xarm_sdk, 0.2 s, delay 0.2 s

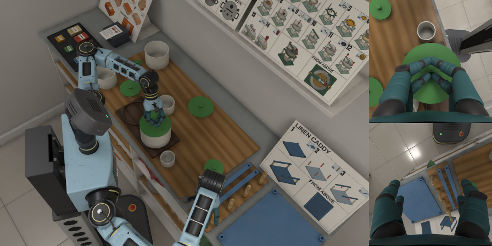R 420 -249 275, 0 0 -100, 0 100 0, 112, tips 19 -66 131, 19 66 131, -19 66 131, -19 -66 131. L 329 227 165, 3 -41 -91, -100 -7 0, 0, tips 19 5 129, 19 -4 130, -19 -7 130, -19 10 130. Base. Camera 189 -650 1492, 17 53 -83, 97 -25 4
right.set_servo_cartesian([420.2, -248.6, 274.6, -179.9, -0.1, 180.0])
right.set_gripper_position(850)
right.move_thumb(18.6, -65.9, 131.1)
right.move_index(18.6, 65.7, 131.2)
right.move_middle(-18.6, 65.7, 131.2)
right.move_ring(-18.6, -65.7, 131.2)
left.set_servo_cartesian([328.6, 226.9, 164.6, -179.8, -24.1, -86.0])
left.set_gripper_position(0)
left.move_thumb(18.6, 5.0, 129.4)
left.move_index(18.6, -4.3, 130.1)
left.move_middle(-18.6, -7.0, 130.1)
left.move_ring(-18.6, 9.7, 130.1)
base.move(0.0, 0.0, 0.0)

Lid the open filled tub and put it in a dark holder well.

right.set_servo_cartesian([419.9, -249.1, 274.7, -179.9, -0.1, 180.0])
left.set_servo_cartesian([327.4, 226.8, 161.3, -179.8, -23.9, -86.0])
left.set_gripper_position(2)
left.move_thumb(18.6, 9.0, 128.9)
left.move_index(18.6, -5.9, 127.6)
left.move_middle(-18.6, -6.5, 127.6)
left.move_ring(-18.6, 6.8, 127.6)
base.move(-0.1, -0.1, 0.0)
